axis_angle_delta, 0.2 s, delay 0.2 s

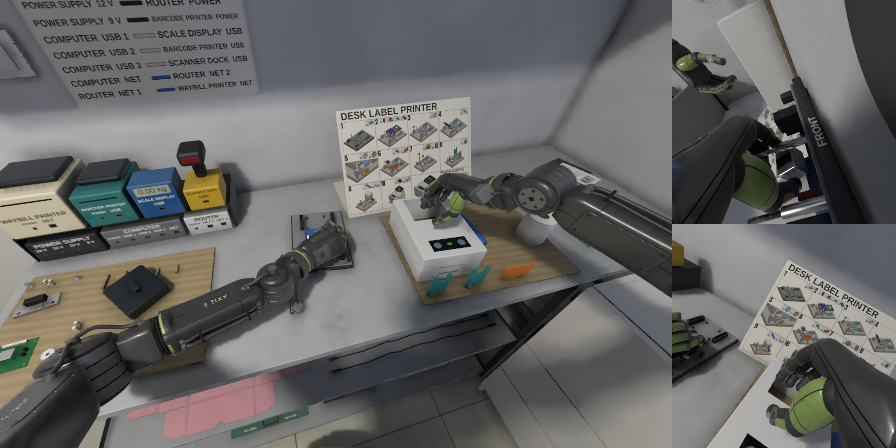R 575 -217 971, 16 31 -94, 91 32 26, 30, tips 15 24 124, 21 69 126, 4 69 125, -12 70 122, -28 72 109. L 609 18 880, 97 3 -23, -6 99 -15, 14, tips 17 -27 124, 17 -68 126, 7 -45 64, -10 -43 56, -22 -42 51. Base. Head 0 44. Camera 106 -1 1381, 72 0 -69, 0 -100 0

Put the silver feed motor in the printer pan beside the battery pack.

right position: 0.1 0.0 0.0; rotation: -1.00 -0.05 0.04 0.1; gripper: 3.0; thumb: 0.0 0.0 0.0; index: 0.0 0.0 0.0; ring: 0.0 0.0 0.0; little: 0.0 0.0 0.0
left position: -0.1 0.0 0.9; rotation: 0.33 -0.94 0.07 0.7; gripper: 0.0; thumb: 0.2 -2.8 -1.0; index: 0.3 3.1 -1.3; middle: 0.0 -0.1 -0.2; ring: 0.0 0.0 0.0; little: 0.0 0.0 0.0
base: 0.0 0.0 0.0
head: 0.2 0.0
